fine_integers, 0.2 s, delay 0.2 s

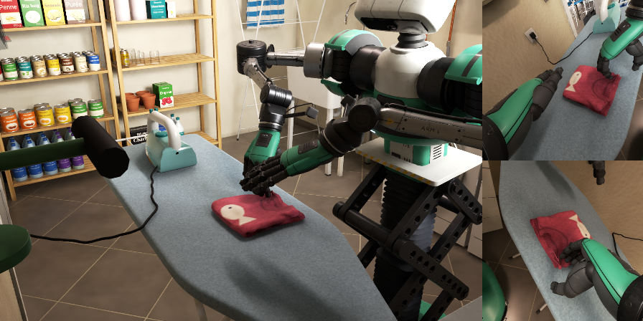R 413 -73 910, -16 -4 -99, 85 50 -15, 52, tips 15 13 125, 21 80 126, 3 80 126, -12 81 122, -28 83 110. L 479 115 987, -6 -18 -98, -78 62 -6, 30, tips 56 -104 74, 27 -144 97, 5 -153 102, -17 -145 97, -40 -123 85. Base. Camera 963 750 1388, -45 -80 -38, -87 50 -2
41301,-7313,90969,-15048,-26171,1659,5188,1495,1347,12454,2119,8020,12560,339,8050,12606,-1250,8084,12176,-2776,8256,10967,47919,11457,98694,13033,-27093,2024,2951,5559,-10379,7405,2665,-14354,9663,473,-15306,10220,-1722,-14484,9735,-3979,-12328,8503,0,0,0

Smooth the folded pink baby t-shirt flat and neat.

40432,-7402,91000,-14881,-26277,1674,5205,1451,1367,12469,2122,7971,12558,357,8063,12496,-1244,8046,12179,-2727,8202,10957,47922,11446,98695,13034,-27094,2022,2958,5598,-10445,7407,2658,-14355,9662,440,-15288,10254,-1701,-14394,9803,-3980,-12315,8484,15,-2,0
